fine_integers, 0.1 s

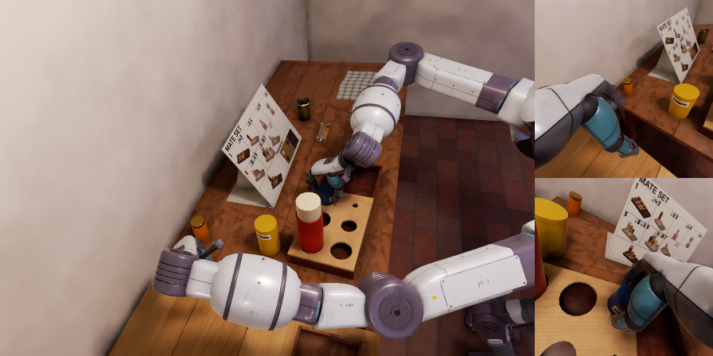R 732 16 90, 0 0 -100, 94 -33 0, 69, tips 22 13 153, 30 102 155, 5 102 154. L 957 428 183, -20 -28 -94, -82 57 0, 90, tips 22 -3 154, 30 -113 155, 6 -113 155. Base. Camera 525 887 1027, 31 -66 -69, -94 -31 -13
73150,1626,8975,-25622,-18123,-10,6864,2150,1305,15307,2969,10223,15462,549,10195,15425,95714,42829,18269,13155,-25002,2245,9008,2156,-289,15386,2990,-11339,15515,576,-11337,15463,0,0,0

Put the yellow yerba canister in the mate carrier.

73147,1623,8958,-25622,-18122,-7,7232,2157,1161,15314,2944,10441,15458,573,10418,15403,95716,42832,18268,13155,-25002,2246,9010,2167,-282,15388,2987,-11333,15518,576,-11420,15463,5,-2,1
